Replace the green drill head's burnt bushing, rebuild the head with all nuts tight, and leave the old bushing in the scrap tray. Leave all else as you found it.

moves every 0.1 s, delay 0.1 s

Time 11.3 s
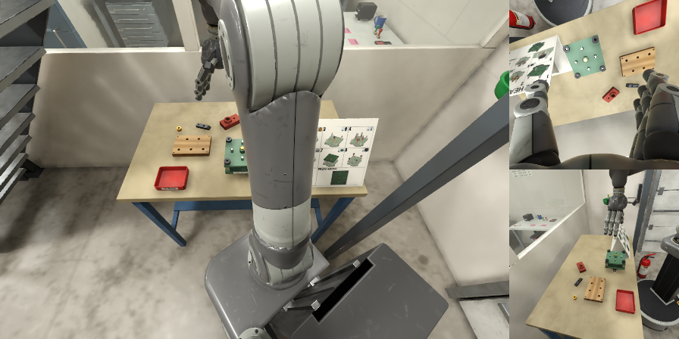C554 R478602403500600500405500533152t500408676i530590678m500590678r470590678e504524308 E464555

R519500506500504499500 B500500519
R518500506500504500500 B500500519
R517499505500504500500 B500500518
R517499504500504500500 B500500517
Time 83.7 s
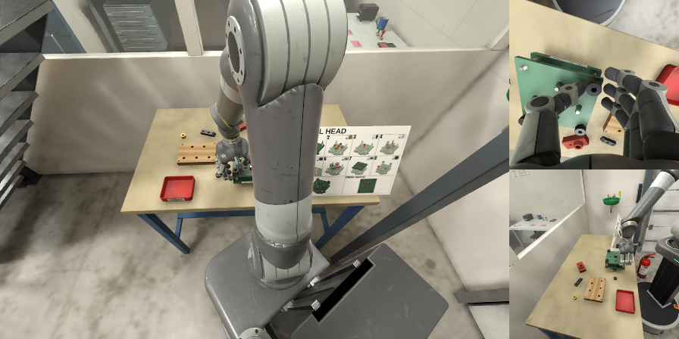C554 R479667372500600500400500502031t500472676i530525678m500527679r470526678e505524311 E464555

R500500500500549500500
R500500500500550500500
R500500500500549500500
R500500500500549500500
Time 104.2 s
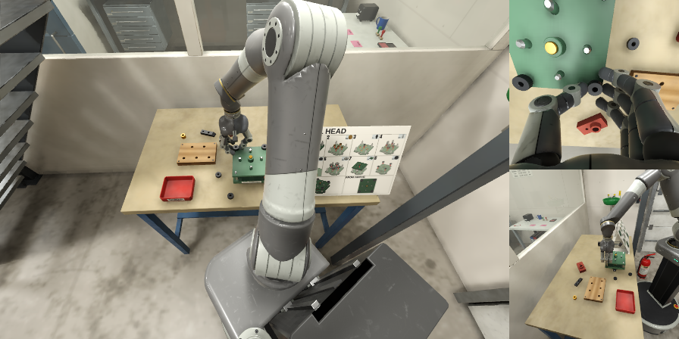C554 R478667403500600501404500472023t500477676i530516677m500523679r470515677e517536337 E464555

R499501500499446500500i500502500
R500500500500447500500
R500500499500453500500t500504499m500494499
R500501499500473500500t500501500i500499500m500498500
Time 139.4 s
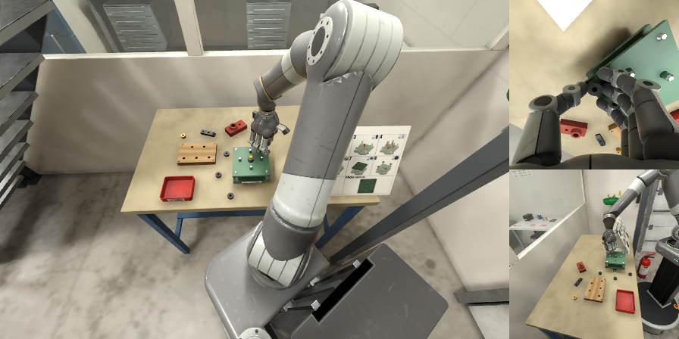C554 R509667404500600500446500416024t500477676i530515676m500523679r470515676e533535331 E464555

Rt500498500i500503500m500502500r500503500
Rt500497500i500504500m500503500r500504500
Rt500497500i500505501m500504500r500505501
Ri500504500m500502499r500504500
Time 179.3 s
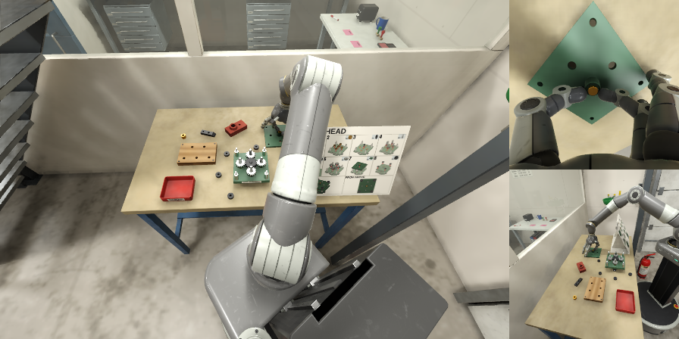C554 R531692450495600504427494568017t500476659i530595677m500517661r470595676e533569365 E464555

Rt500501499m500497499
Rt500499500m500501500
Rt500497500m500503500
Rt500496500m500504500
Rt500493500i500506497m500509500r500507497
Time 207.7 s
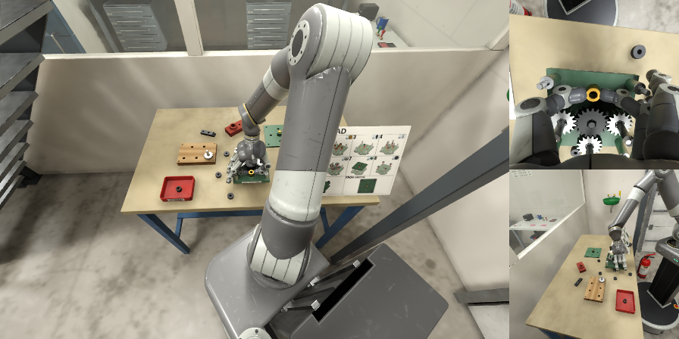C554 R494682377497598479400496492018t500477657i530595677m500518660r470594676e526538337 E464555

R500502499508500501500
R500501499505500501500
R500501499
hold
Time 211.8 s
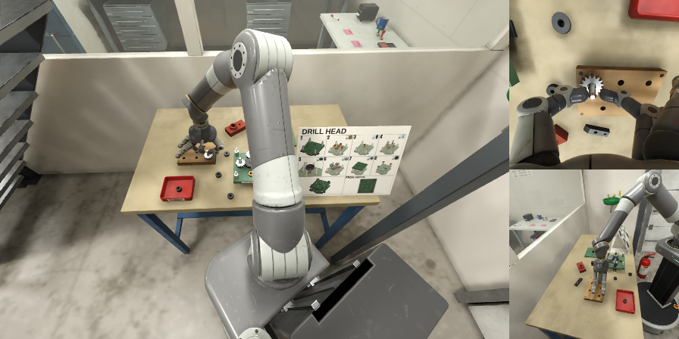C554 R442685407494600500400494496013t500480658i530624657m500517660r470625657e501552355 E464555

R500502500t500498500m500495500
Rm500495500
Rm500495500
Rt500502499m500498498
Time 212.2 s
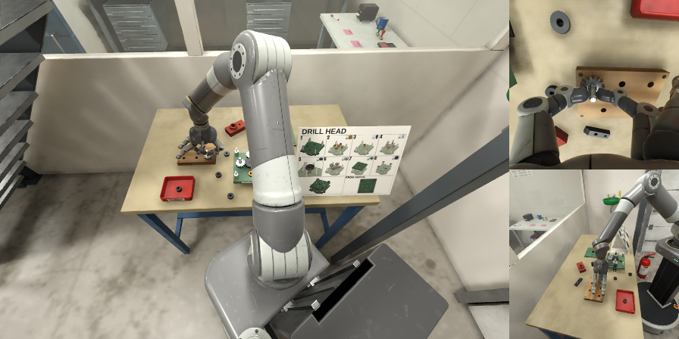C554 R442685407494600500400494496010t500478658i530624657m500512660r470625657e501552355 E464555

Rt500506498i500496504m500494496r500496503
Rt500509496i500493506m500489493r500493506
Rt500509496i500493506m500488493r500493506
Rt500509496i500492506m500487493r500492506
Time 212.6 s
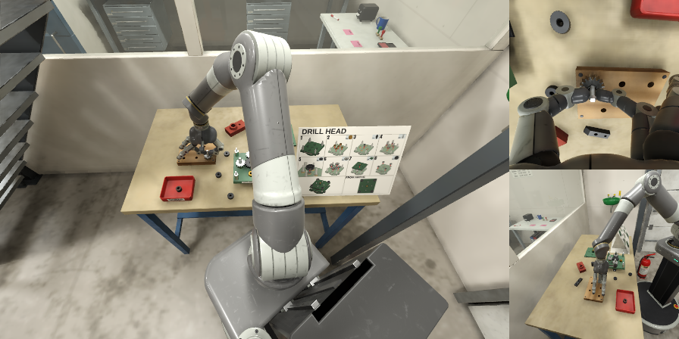C554 R442686407494600500400494496006t500481657i530618662m500511659r470619662e501552355 E464555

Ri500492506m500487493r500492506
R500496500i500492506r500492506
R500491500i500492505r500492505
R500485499i500492505r500492505
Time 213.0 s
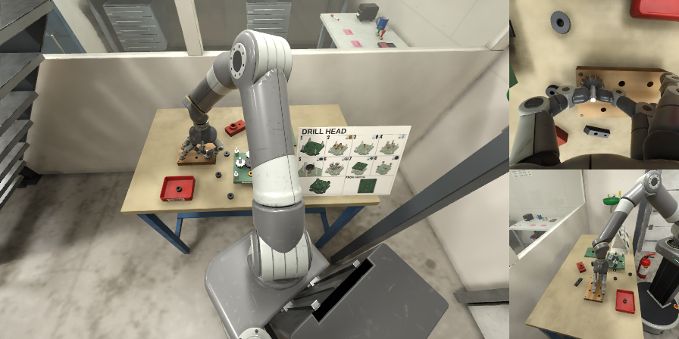C554 R442684407494600500400494496006t500482657i530610668m500511659r470610668e501552354 E464555

R502480498i500492505r500492505
R508477495i500492505r500492505
R517475491i500492504r500492504
R528475483r500495502
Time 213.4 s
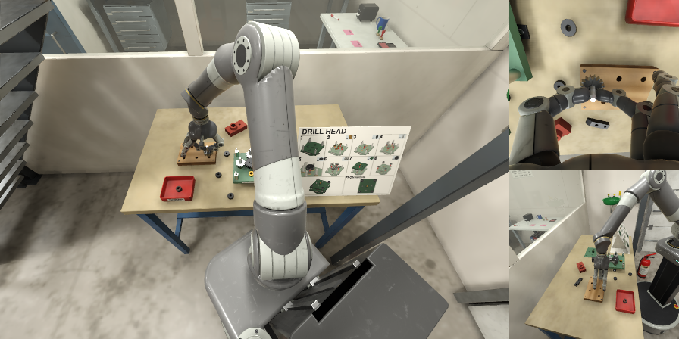C554 R447673404494600501400494496006t500482657i530599674m500511659r470599675e505545348 E464555

R538475477
R543474474i500496502r500497501e526474464
R544474474
R544475474
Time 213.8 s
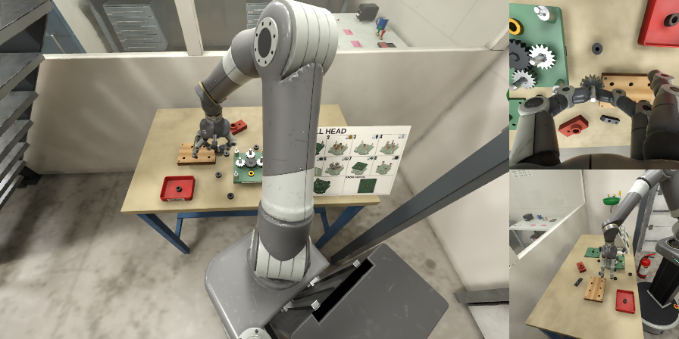C554 R464663394494600501400494496006t500482657i530595676m500511659r470596675e515533331 E464555

R544478473
R543488473
R542500475
R538514478
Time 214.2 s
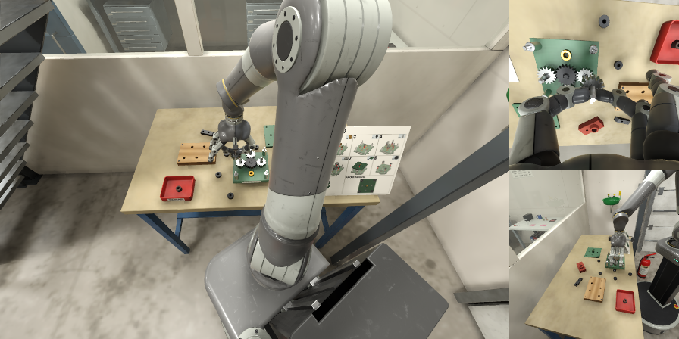C554 R485659382494600501400494496006t500482657i530594677m500511659r470596676e518525313 E464555

R532523481
R522522487
R512515493
R505508497
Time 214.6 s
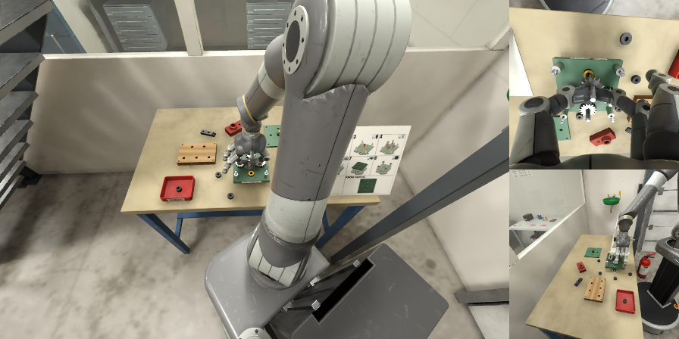C554 R493667377494600500400494496006t500482657i530594677m500511659r470596676e521525313 E464555

hold
hold
hold
R500500500
R500501500
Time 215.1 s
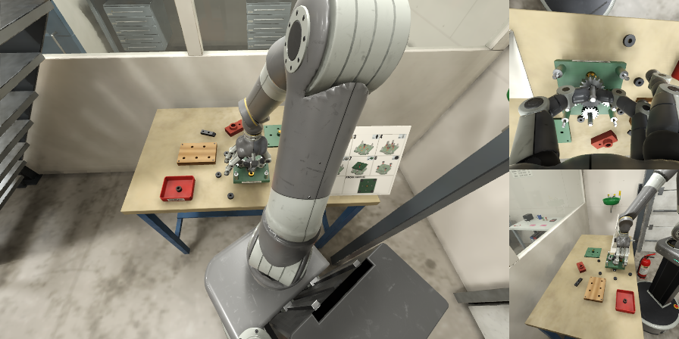C554 R493668377494600500400494496006t500482657i530594677m500511659r470596676e521526314 E464555

R500502500
R500503500
R501504500
R501505500
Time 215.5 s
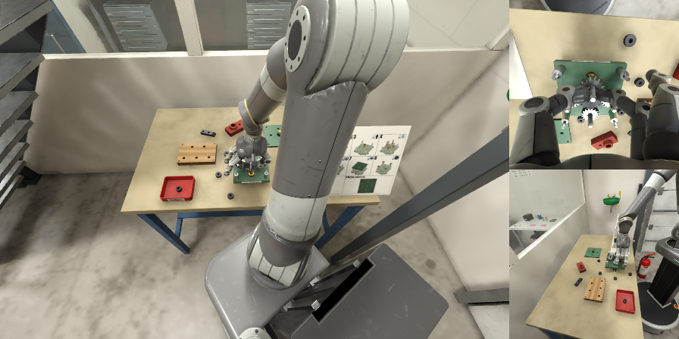C554 R493669377494600500400494496006t500482657i530594677m500511659r470596676e521526315 E464555

R500505500
R500505500
R500504499
R500504499
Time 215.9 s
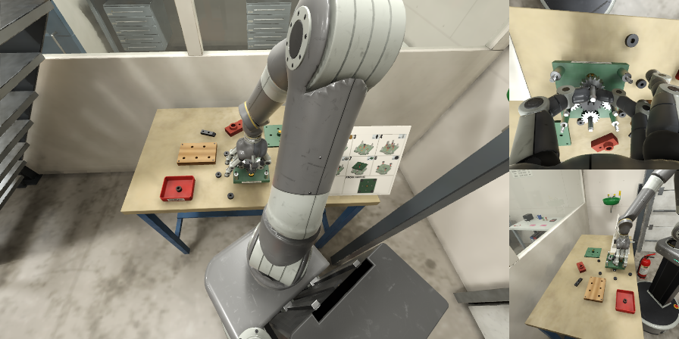C554 R494672377494600500400494496006t500482657i530594677m500511659r470596676e522527318 E464555

R500504500
R500505500
R500504500
R500503500
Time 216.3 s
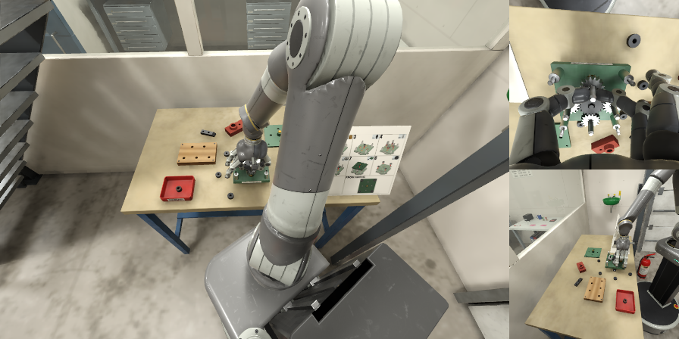C554 R494674377494600500400494496006t500482657i530594677m500511659r470596676e522528320 E464555

hold
R500500500
hold
hold
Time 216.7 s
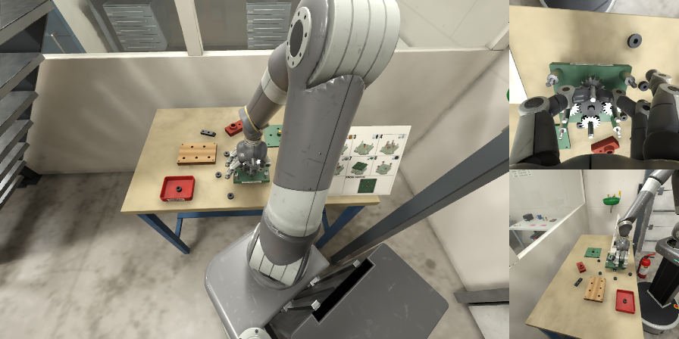C554 R493674377494600500400494496006t500482657i530594677m500511659r470596676e522528320 E464555

R500500500500501500500t500505498m500493497
Rt500500501m500499500
Rt500498500m500501500
Rt500497500m500502500
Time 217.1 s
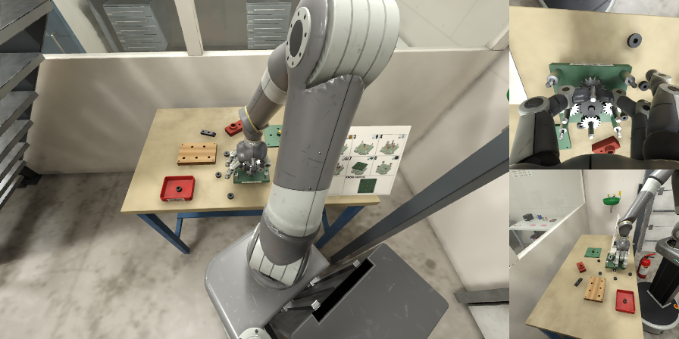C554 R493674377494600500400494497008t500481658i530594677m500512660r470596676e522528320 E464555

Rt500496499m500503499
Rt500493500i500509496m500509499r500508496
Rt500495500i500517491r500518490
Rt500499500i500517490m500506500r500520488
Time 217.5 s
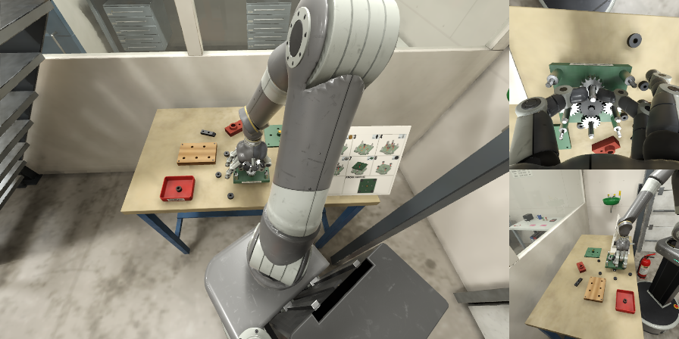C554 R493674377494600500400494497021t500475658i530602673m500519659r470603672e522528320 E464555

R500499500i500515490r500518488
R501493500i500513490r500513490
R502485502t500497500i500512490m500504500r500509493
R505479509500502500500t500493501i500509493m500507501
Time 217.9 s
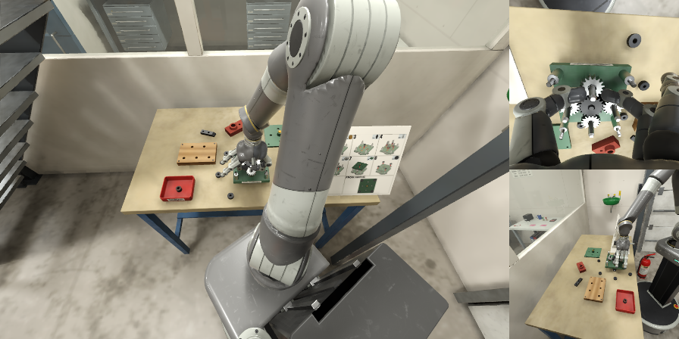C554 R494672377494600500400494497022t500476657i530617663m500521659r470620660e522527317 E464555

R509478519500506500500r500503498
R515482531500509500500t500495500i500502498
R520487539499511500500m500502500
R522495543499513500500t500499500
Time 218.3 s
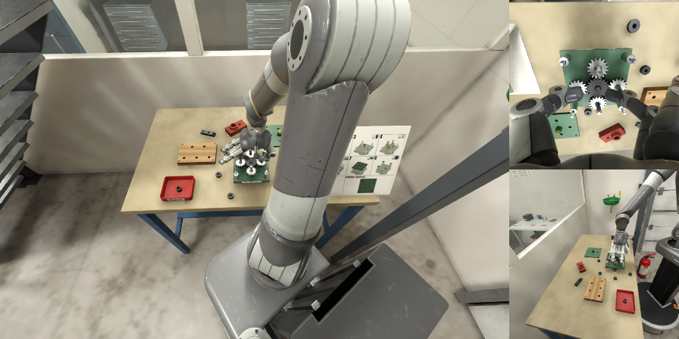C554 R500663390494600501401494509035t500470658i530622659m500528660r470624658e524527318 E464555

R522503545500514500500i500505496r500501499e516515530
R523511545501514500500i500505496
R524516545501514500500
R522518545501514500500r500502498
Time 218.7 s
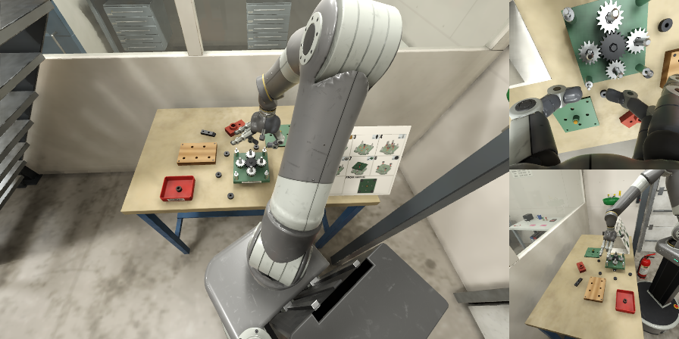C554 R509666407494600501404494528036t500469658i530623658m500528660r470623658e530536333 E464555

R522518544501514500500
R522518544501513499500
R523518544501513499500
R522519544501514500500
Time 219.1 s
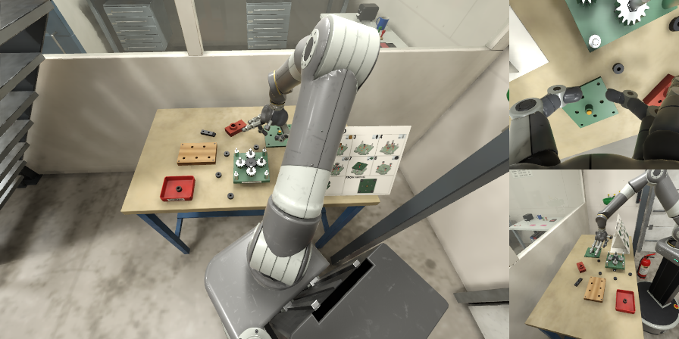C554 R519674427494600502412494547036t500469658i530625657m500528660r470623659e533548348 E464555

R522519544501513500500
R519518539501512500500
R515517532501510499500
R510514520502506499500
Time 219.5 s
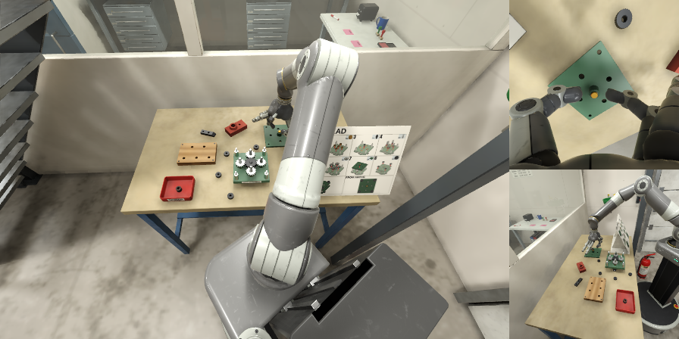C554 R528682444495600502423494564036t500469658i530625657m500528660r470623659e535562360 E464555

R505511510502503500500
R502506504
hold
hold
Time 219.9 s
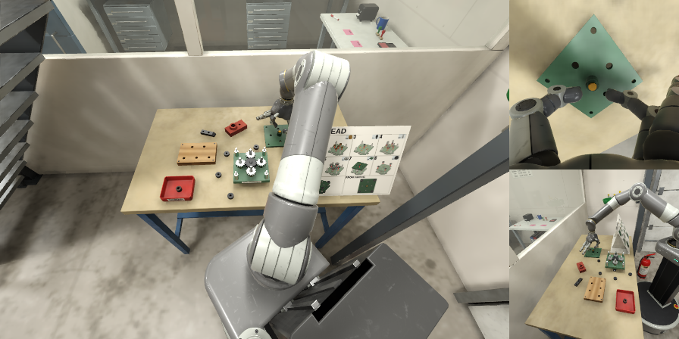C554 R530686449495600504426494567036t500469658i530625657m500528660r470623659e535565362 E464555

hold
hold
hold
R500505500
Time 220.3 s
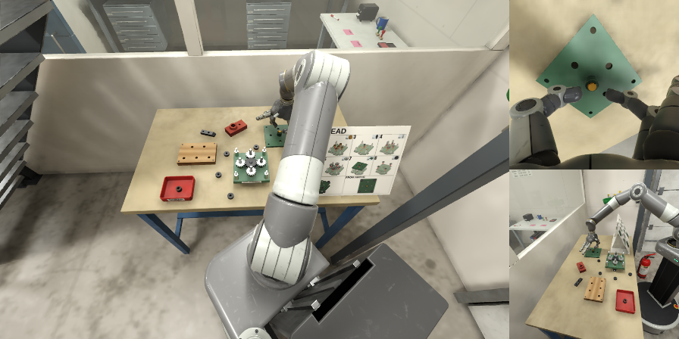C554 R530686449495600504426494567036t500469658i530625657m500528660r470623659e535565362 E464555

R499510500
R499515500
R500516500t500504500m500496500r500502498
R500513500t500505500m500495500
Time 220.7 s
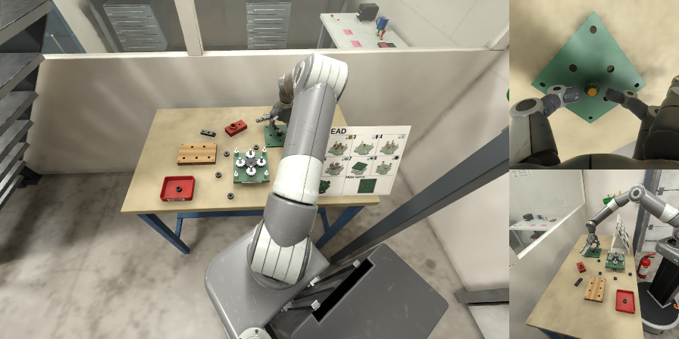C554 R530693449495600504426494567033t500470658i530625657m500527660r470622659e535568364 E464555

R499509500t500505500m500495500
R499504500t500504500m500495500
Rt500498500m500495500
Rm500495500
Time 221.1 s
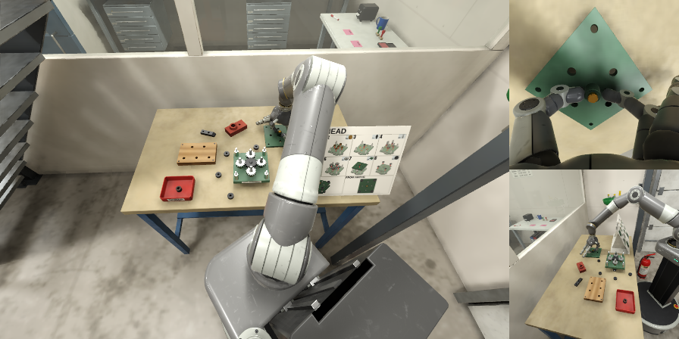C554 R530694449495600504426494567025t500473658i530625657m500522660r470622659e535569365 E464555

Rm500495500
Rm500495500
Rt500505498m500495497r500502498
Rt500513495i500496503m500484491r500499500
Rt500520490i500493506m500474482r500496504
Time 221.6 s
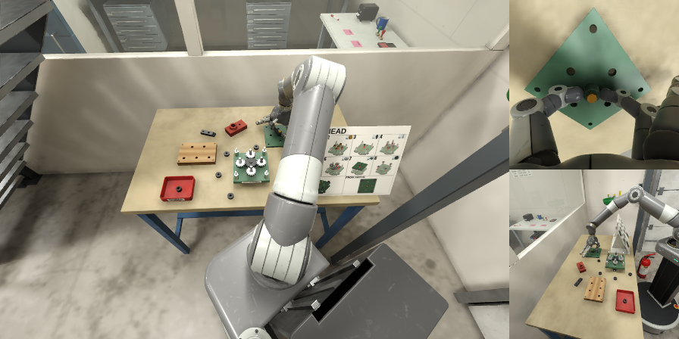C554 R530694449495600504426494567021t500473657i530624658m500517660r470621661e535569365 E464555

Rt500520490i500493506m500471480r500493505
Rt500520490i500492506m500470480r500493505
Rt500520490i500492506r500492506
Ri500492506r500492505
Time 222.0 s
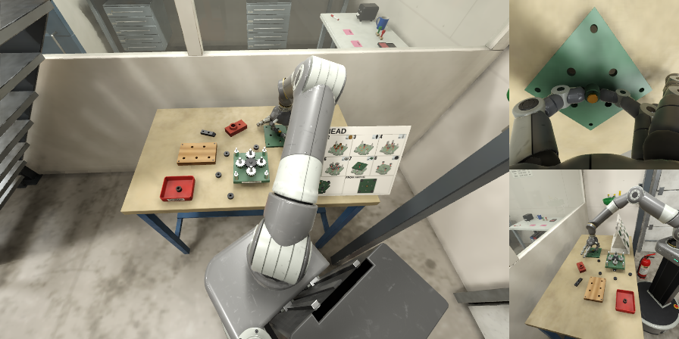C554 R530694449495600504426494567019t500475657i530616664m500517659r470613666e535569365 E464555

Ri500492505r500492505
Ri500492505r500496502
Ri500492505r500495503
Ri500492504r500494503
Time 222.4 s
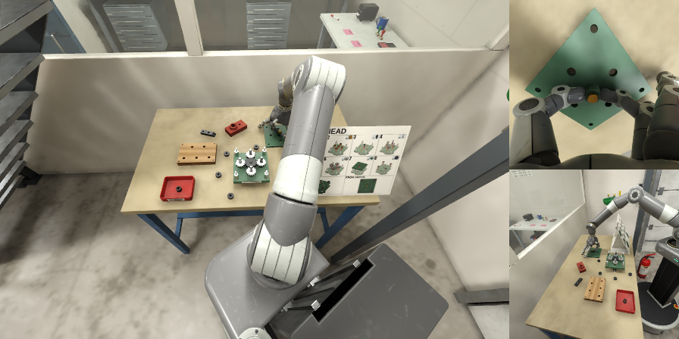C554 R530694449495600504426494567019t500475657i530605671m500517659r470605672e535569365 E464555

hold
hold
R499496500i500495502r500496502
R499492500
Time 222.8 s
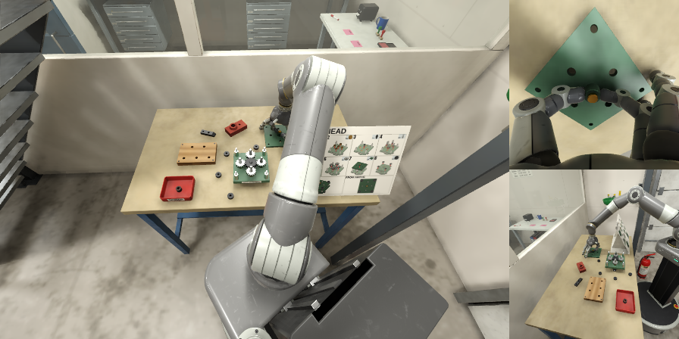C554 R529694449495600504426494567019t500475658i530597675m500517660r470598675e535569364 E464555

R500487500
R501483499
R500481500
R500484500
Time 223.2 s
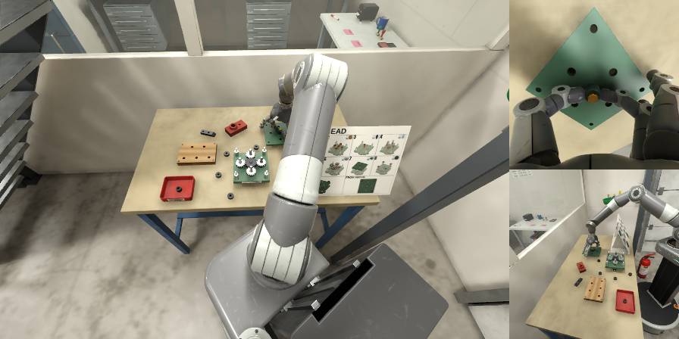C554 R530689449495600504426493567019t500475658i530595676m500517660r470597676e535566363 E464555

R500490500
hold
hold
hold
hold
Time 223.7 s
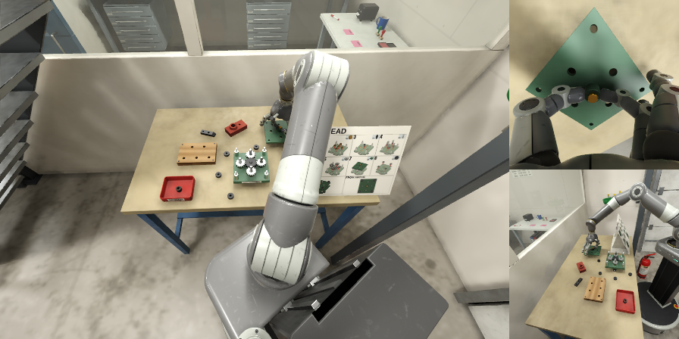C554 R530687449495600504426494567019t500475658i530595676m500517660r470597676e535565362 E464555

hold
R500498499
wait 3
R497487494e501491494
R492475487e499480486
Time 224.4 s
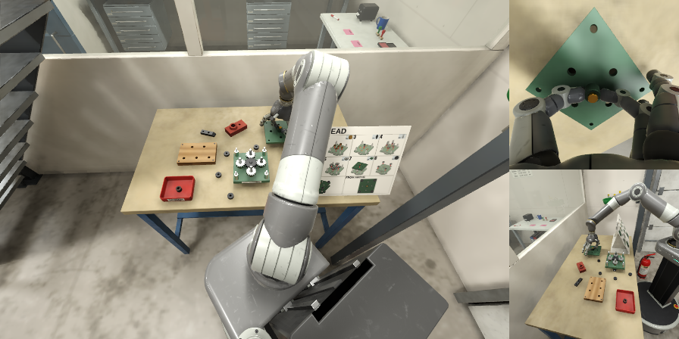C555 R528684447495600504426493567019t500475658i530595676m500517660r470597676e535564360 E464555

R487463478e494469478
R483458471e491464472
R480459467e489463468
R479463464499501499500e487465467
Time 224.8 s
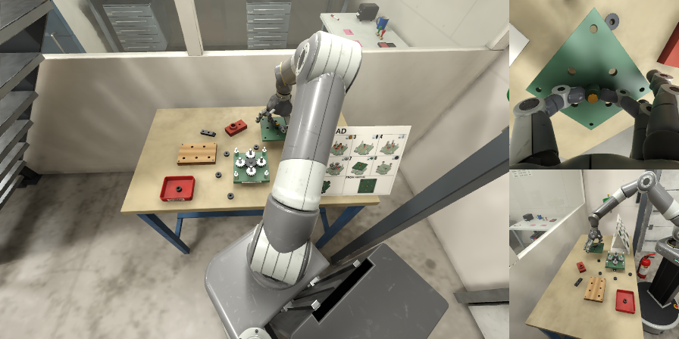C554 R521667434495600505426493567019t500475658i530595676m500517660r470597676e532548349 E464555

R476472460
R473483456
R471492452
R471496451499501500500
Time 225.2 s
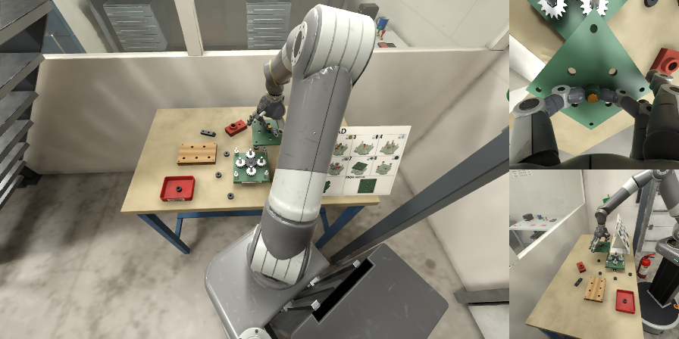C554 R511662417496600505426494567019t500475658i530595676m500517660r470597676e525535334 E464555

R470498451
R471498452
R473499455
R477500461499501500500
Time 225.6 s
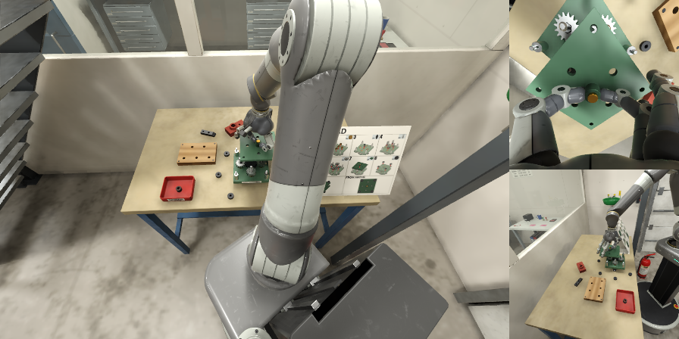C554 R498662397496600505427494568019t500475658i530595676m500517660r470597676e519528321 E464555

R484502473
R491503485
R497502494
hold
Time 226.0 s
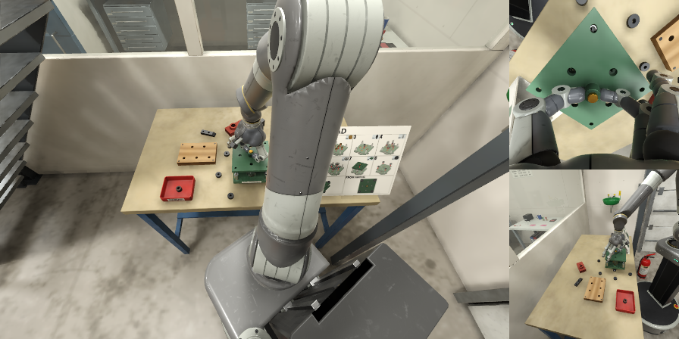C554 R493663388497600505428494569019t500475658i530595676m500517660r470597676e516526316 E464555

R500498500
hold
hold
hold
hold
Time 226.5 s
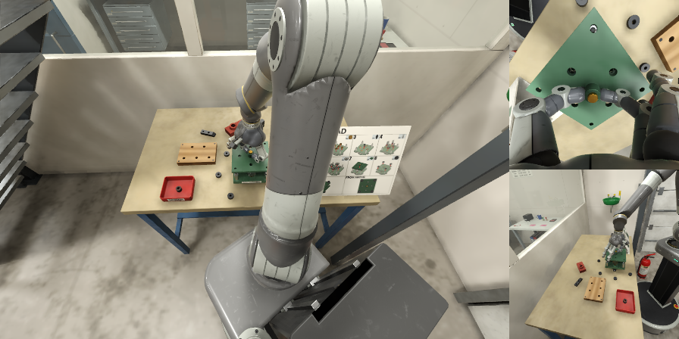C554 R493664388496600504428494569019t500475658i530595676m500517660r470597676e516526317 E464555

R500500500
R500502500
R500503499
R500503499
R500503499
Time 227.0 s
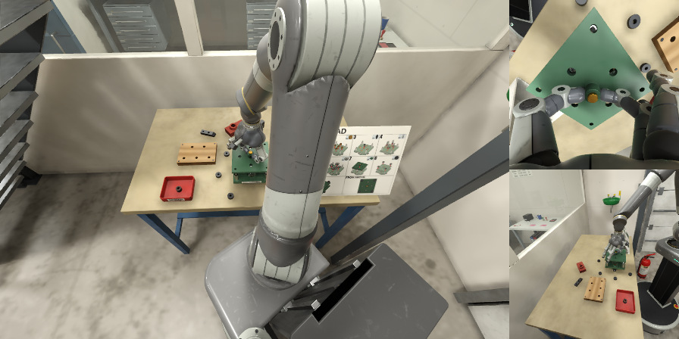C554 R493665388496600504428494569019t500475658i530595676m500517660r470597676e516527318 E464555

R500503500
R500503500
R500503500
R500503499
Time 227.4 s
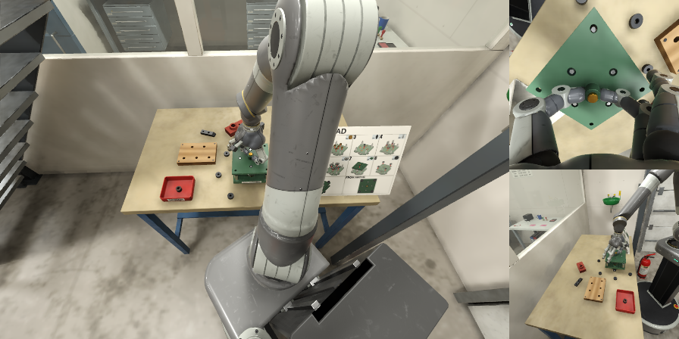C554 R493668388496600504428495569019t500475658i530595676m500517660r470597676e516528320 E464555

R500503499
R500503500
R500503500
R500503500
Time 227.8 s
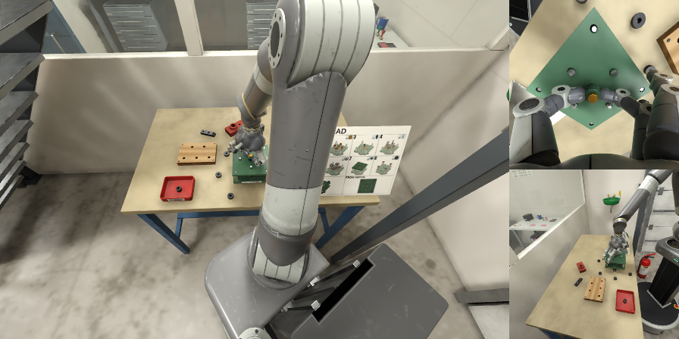C554 R493670388496600504428495569019t500475658i530595676m500517660r470597676e517528322 E464555

R500502500t500520488m500470480r500499500
R500501500
R500500500
Rr500499500
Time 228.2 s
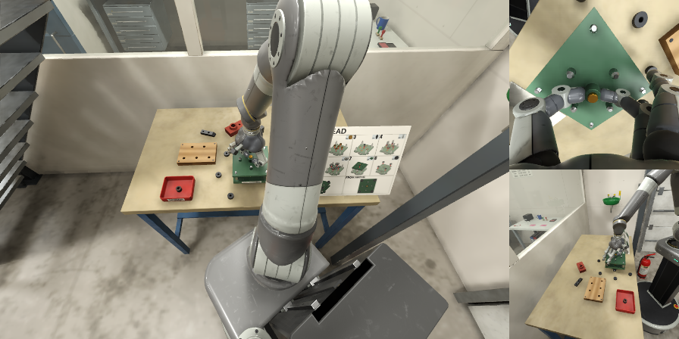C554 R493672388496600504428494569019t500475658i530595676m500517660r470596676e517529323 E464555

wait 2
R500500499t500511495m500483492
Rt500501500m500499500r500501500
Rt500498500m500501500
Rt500497500m500502500
Rt500496499m500502499
